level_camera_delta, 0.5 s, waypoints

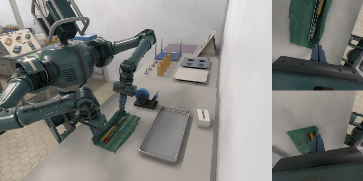R -198 500 570, -3 96 28, -90 -15 40, 2. L -99 500 763, -23 96 -17, -90 -15 40, 2. Base. Camera 1440, -2 48 88, 100 5 0

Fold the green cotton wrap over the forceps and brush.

R465515515494500486502 L470515515494500485502
